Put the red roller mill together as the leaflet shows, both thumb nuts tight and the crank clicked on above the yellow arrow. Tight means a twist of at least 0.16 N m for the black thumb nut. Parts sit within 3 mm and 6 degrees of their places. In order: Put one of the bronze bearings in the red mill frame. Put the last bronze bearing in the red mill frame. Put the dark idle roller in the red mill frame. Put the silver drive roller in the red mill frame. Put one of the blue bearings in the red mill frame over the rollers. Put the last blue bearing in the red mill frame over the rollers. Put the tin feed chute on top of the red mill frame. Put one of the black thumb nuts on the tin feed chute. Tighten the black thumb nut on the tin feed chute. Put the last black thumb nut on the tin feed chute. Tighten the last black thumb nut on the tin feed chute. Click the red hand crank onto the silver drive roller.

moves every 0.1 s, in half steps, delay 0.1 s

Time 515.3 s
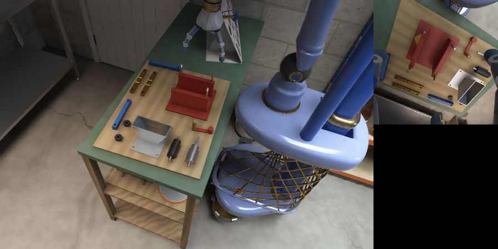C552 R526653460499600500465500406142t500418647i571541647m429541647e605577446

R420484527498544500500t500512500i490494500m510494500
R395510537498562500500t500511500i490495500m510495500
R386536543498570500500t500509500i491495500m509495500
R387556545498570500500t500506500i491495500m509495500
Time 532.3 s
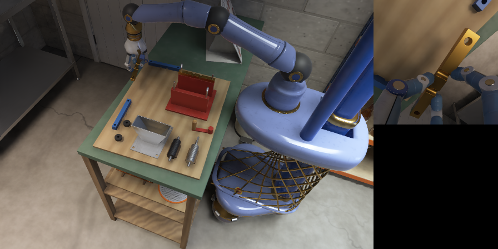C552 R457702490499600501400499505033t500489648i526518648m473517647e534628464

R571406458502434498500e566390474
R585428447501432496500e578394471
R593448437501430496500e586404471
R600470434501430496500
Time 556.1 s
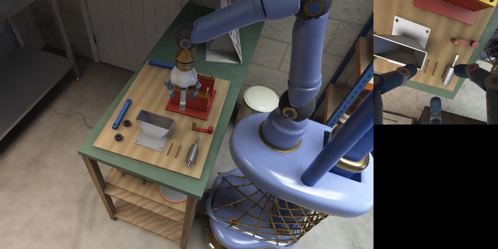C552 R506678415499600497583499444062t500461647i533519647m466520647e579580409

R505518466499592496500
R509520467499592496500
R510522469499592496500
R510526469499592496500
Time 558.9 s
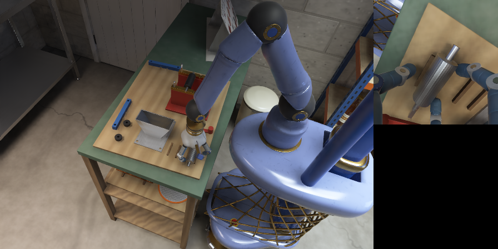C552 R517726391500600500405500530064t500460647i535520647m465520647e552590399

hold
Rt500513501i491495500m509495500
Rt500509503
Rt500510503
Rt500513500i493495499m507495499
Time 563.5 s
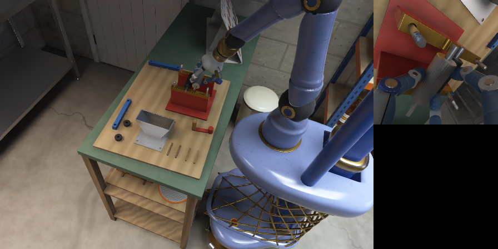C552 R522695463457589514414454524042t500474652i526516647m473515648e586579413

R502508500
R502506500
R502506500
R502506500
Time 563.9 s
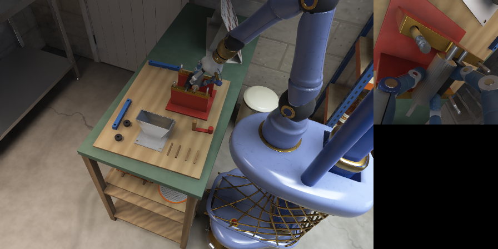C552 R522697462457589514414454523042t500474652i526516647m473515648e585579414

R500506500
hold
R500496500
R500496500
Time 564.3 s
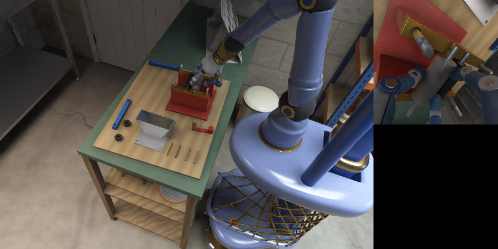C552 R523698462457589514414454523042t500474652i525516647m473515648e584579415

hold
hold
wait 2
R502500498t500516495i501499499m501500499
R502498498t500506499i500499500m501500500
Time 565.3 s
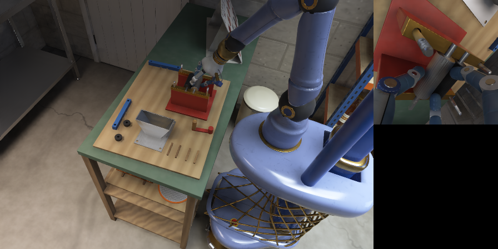C552 R523697462457589514414454523044t500473652i527517647m472515648e585579414

R510482498t500495499i505502500m495503500
R512468497t500490496i509504499m492505499
R500450508496506499500i509504499m493505499
R484438528491516498500t500496497i505502500m496503499
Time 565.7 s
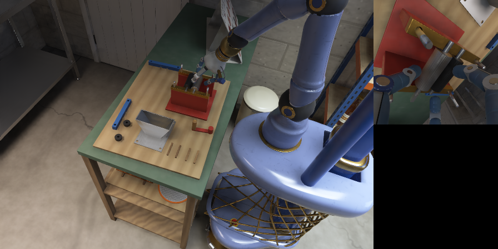C552 R525692462457589514414454524058t500465649i532519647m466518647e588578411

R461446557485530495500t500500499i501500500m500501500
R444460584478544492500t500502499i498499500m503499500
R431478599474556491500i497498500m504498500
R426488602474564491500i496498500m504498500
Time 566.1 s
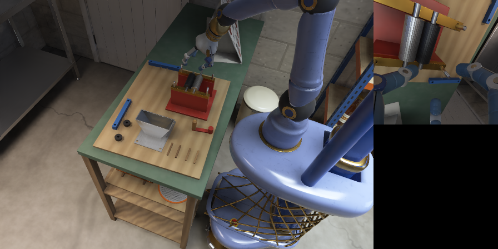C552 R515682476464593512422463551061t500464647i535520647m465520647e584579414

R425496600476568491500i496497500m504498500
R428502601478572491500i497498500
R430512601479572490500
R431526597481572490500
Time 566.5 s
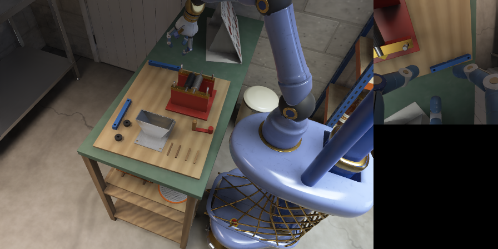C552 R501681498478597509457482588055t500464647i531518647m470518647e563590429

R433548590485570489500
R441570580490566490500
R457590558492558491500
R473600536494546493500
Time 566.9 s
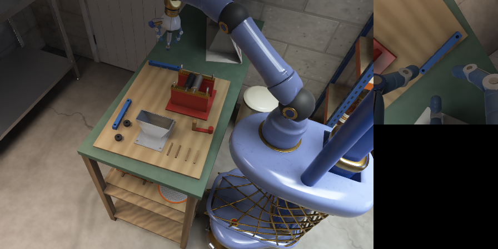C552 R488693516492600505505495600054t500465647i531517647m470518647e543617446

R486590519497530497500
R493572508500518500500
R498542502
R498520500
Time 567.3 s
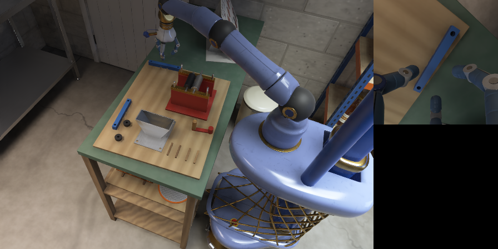C552 R486710519497600504525497597054t500464647i530517647m470518647e538637454

hold
hold
R500500500500500500500
hold
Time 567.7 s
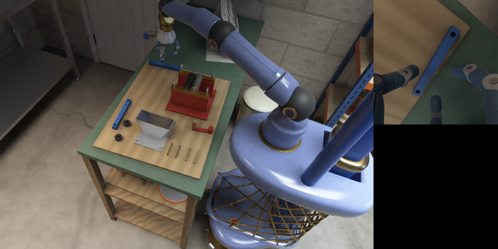C552 R485712519496600505525496597054t500464647i530517647m470518647e538637454

hold
R498526500t500503500i497499500m502498500
R498552500t500504499i495497499m505497499
R498560500t500511497i486492495m514492495
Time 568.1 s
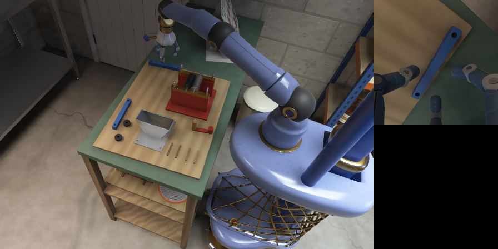C552 R485716519497600504525497597052t500466647i529517647m471517647e537638454

R500552500t500502499i497498499m503498499
R500534500t500499501i503501501m497502501
R498516500
hold
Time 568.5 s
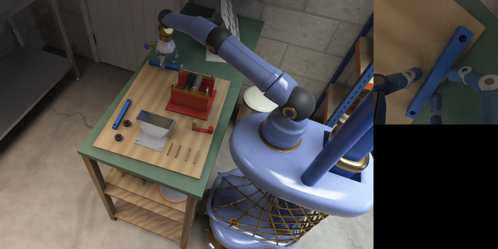C552 R485725520497600504525497597043t500469646i525514646m475515646e536644455

R500500500500502500500
hold
hold
Rt500510500i499500500m501499500
Rt500512501
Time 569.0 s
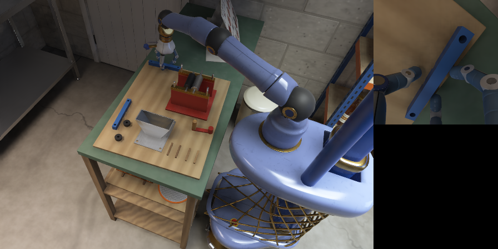C552 R485726520497600504526497597047t500468647i528515646m472516647e536644455

Rt500516498
Rt500518495
Rt500519493i499500500
Rt500517494i499499500m501499500
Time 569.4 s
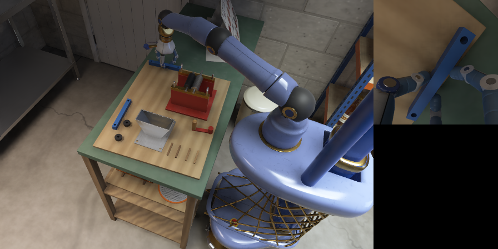C552 R485726520497600504526497597036t500484646i527516646m473516647e536644455

Rt500516495i499496500m501496500
Rt500515494i498491499m502492499
Rt500517493i498486499m503487498
Rt500517491i496483497m504483496
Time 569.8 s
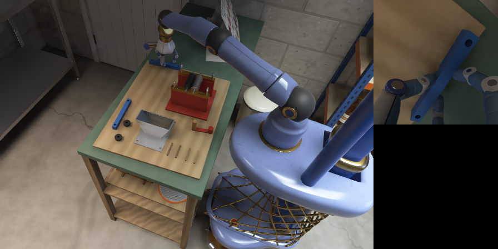C552 R485725520497600504526497597034t500492646i527520647m473520647e536644455

Ri494482496m506482495
hold
hold
R500496500
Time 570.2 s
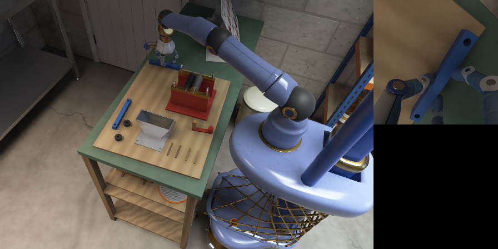C552 R485726520496600505526497597033t500490647i526518647m474518647e536644455

R500486500
R500464500
R502440500
R503414495
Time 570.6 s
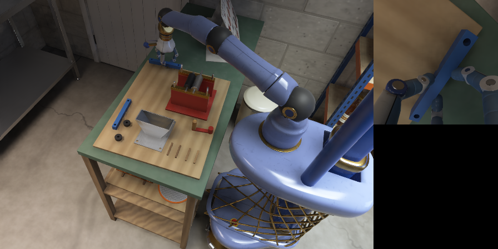C552 R485722520497600504526497597033t500490647i526518647m474518647e537643455

R508392490
R517380482
R527380472500502500500
R539388455
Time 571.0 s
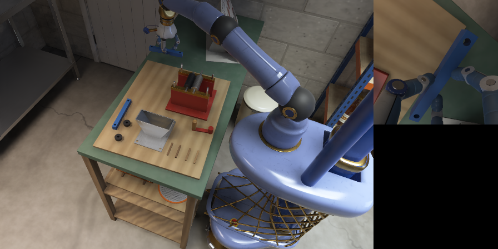C552 R486704518496600505526496597033t500490647i526518647m474518647e539629451

R552404438500502498500
R565430423
R575456412498502498500
R582478405e559412414
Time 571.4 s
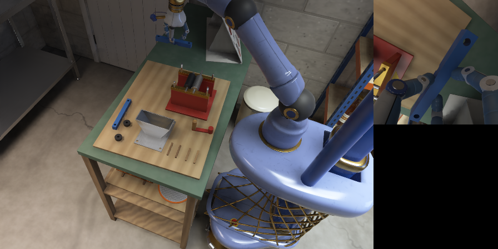C552 R497680505496600506527496596033t500490647i526518647m474518647e547605437

R583494402498502498500
R578502408
R572506417497502497500
R554512437
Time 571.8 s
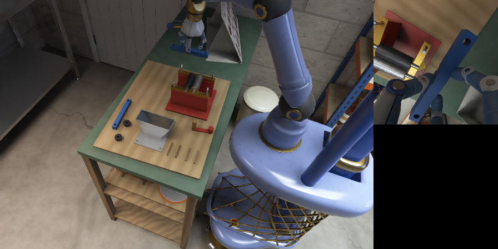C552 R514678485495600505528496596033t500490647i526518647m474518647e562588419

R534518458
R516520480
R505518495
R500514500
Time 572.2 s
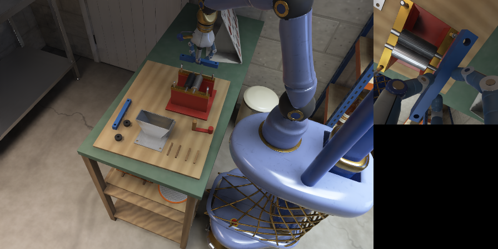C552 R523681475496600505529497596033t500490647i526518647m474518647e570583414

R500510500
R500506500
hold
hold
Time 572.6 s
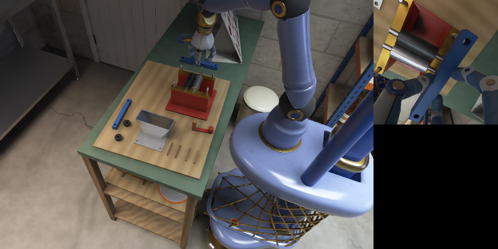C552 R523683475497600504529497596033t500490647i526518647m474518647e568584415

hold
R500500500
R500502500500500502500
R498504498499500504500
R498506498
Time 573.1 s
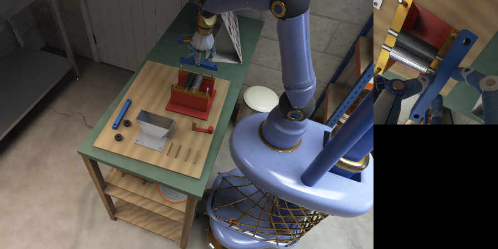C552 R522684475496600504529497596033t500490647i526518647m474518647e568584415

R498508500498500502500
R498508500
R500508500
R502510500
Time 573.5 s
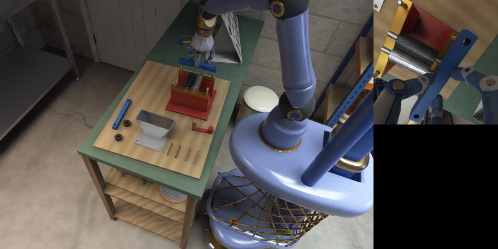C552 R522686475494600503529499596033t500490647i526518647m474518647e568584415

R500510500
R500510500
R500510500
R500510498
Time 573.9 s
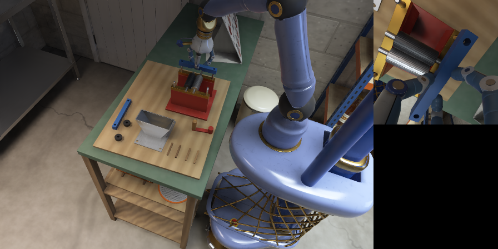C552 R522688475494600503529499596033t500490647i526518647m474518647e567585416

R500510498
R500508500
R500508502
R500510500
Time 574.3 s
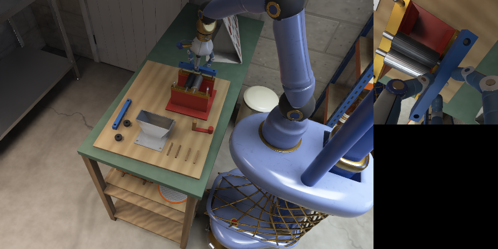C552 R522691475494600503529499596033t500490647i526518647m474518647e566585416

R500510500
R500510500
R500510500
R500510500
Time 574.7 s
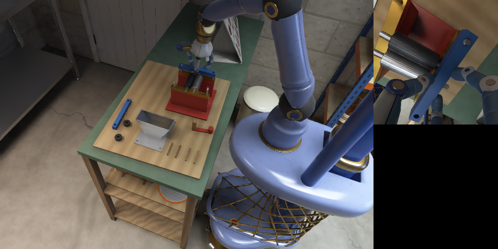C552 R522693475494600503528499596033t500490647i526518647m474518647e565586417

R500510500
R500510500
R500508500
R502508500
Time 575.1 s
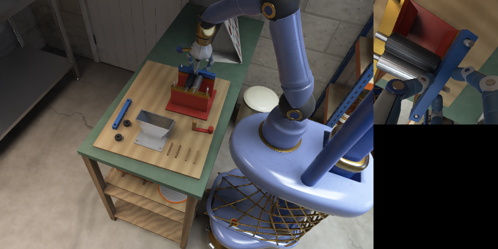C552 R522695475494600503529499596033t500490647i526518647m474518647e564586418

R502506500
R500504500
R500502500i500496499m500496500
R500500500i500494498m500494500
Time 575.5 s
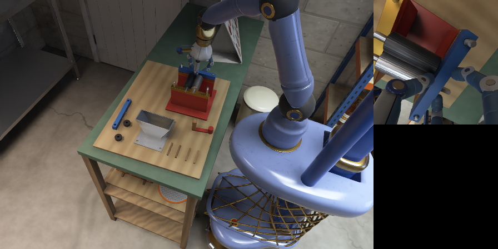C552 R522696475494600503529499596033t500490647i526518647m474518647e563587418

Ri500491498m500491500
Ri500486497m500486499
R500498502i497484496m502484497
Ri495483496m504483496
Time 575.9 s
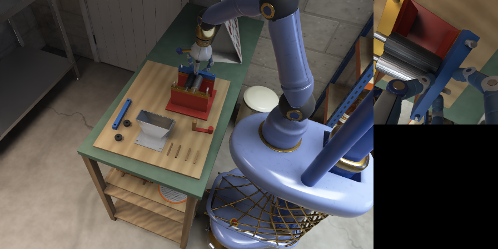C552 R522696474494600503529499596034t500491647i527519647m473519648e563587418

hold
Rt500516491i500497500m500497499
Rt500507497i500499500m500499500
R500500502t500499500i501500500m499500500
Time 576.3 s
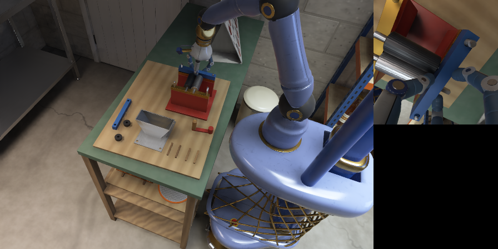C552 R522696474494600503529499596034t500491647i526520647m473519647e563587418

Ri501499500m499499500
R501498504t500498500i502500500m498500500
R501496504t500499499i503501500m497501500
R501490504t500496499i505502500m496502500
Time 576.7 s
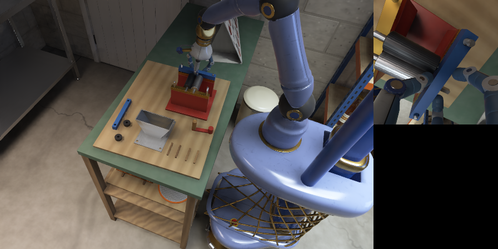C552 R522696475494600503529499596038t500487648i528520647m472520647e563587418

R502478502t500484499i509503500m492503500
R500464498500498500500t500480498i507501500m494500499
R479458488502492500500t500484499i504499500m498498499
R452462478502484500500t500494500i500498500m501497499
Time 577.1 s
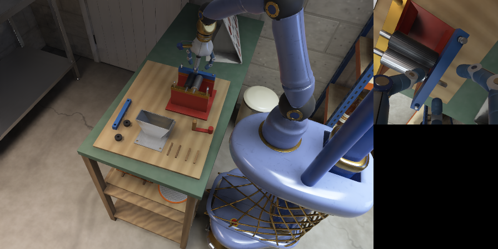C552 R522690475494600503527498596058t500470646i535522647m466521647e565585417

R418474462502468498500i498498500m503497500
R393486451501454496500i497498500m504497500
R382496444501442496500i496497500m504497500
R380500444501434496500i496497500m504498500
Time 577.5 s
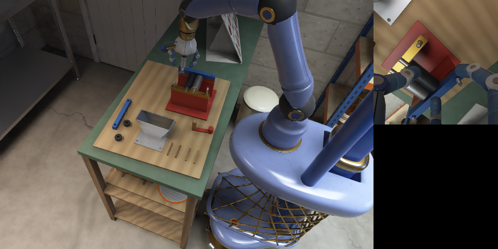C552 R506685468495600504506497600057t500467646i534520647m468518647e561587414

R380500444502430498500i495497500
R377502442502426498500m502499500
R379508442500424498500
R380514446500424498500
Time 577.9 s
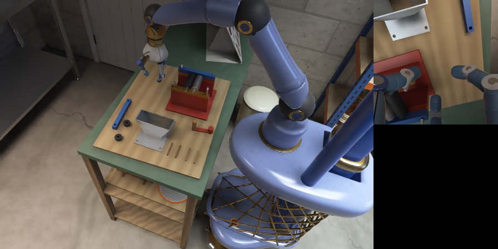C552 R476685454498600503448497585049t500468646i529517647m472516646e547596415

R383526449500428498500
R387542451500432498500
R403566457500440500500
R423588467498448500500
